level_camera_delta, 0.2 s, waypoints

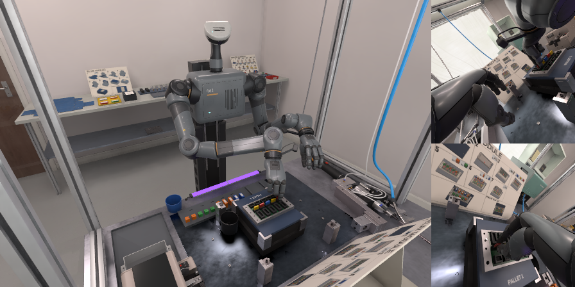R 218 564 636, 2 99 -12, -13 -11 -98, 0, tips 16 39 123, 24 52 125, 6 45 63, -14 42 56. L 378 528 782, -2 88 -47, 1 47 88, 55, tips 17 -11 124, 27 -82 125, 6 -83 125, -16 -84 121. Base. Camera 692, -1 47 88, 100 3 0

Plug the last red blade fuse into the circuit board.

R499512500500499501500t505513496i499486494m500500500r500500500 L500501500500500500501t500500500i500499500m500500500r500500500 B500500500
